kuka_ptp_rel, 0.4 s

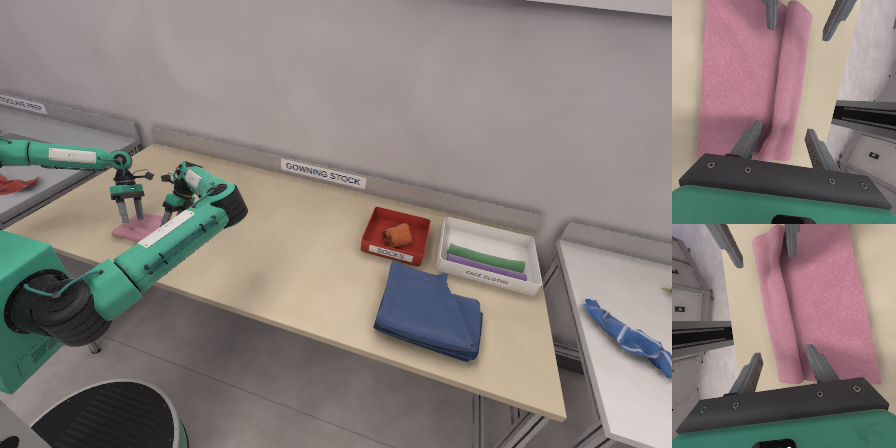R joints 100 22 -111 79 -44 81 -42, 580 -51 62, -47 27 -84, 88 5 -47, 64. L joints 100 31 -109 86 -47 79 -37, 569 96 61, -43 -32 -84, -88 -5 47, 64. Torso joints 529. Base. Camera -225 -852 901, 76 18 -62, 28 -96 7

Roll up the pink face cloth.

R: PTP_REL {A1 6.96, A2 4.50, A3 -3.31, A4 14.37, A5 -14.77, A6 -15.95, A7 6.45}
R: GRIP(61.2)
L: PTP_REL {A1 6.31, A2 3.74, A3 -2.95, A4 12.79, A5 -16.29, A6 -13.12, A7 6.89}
L: GRIP(61.0)
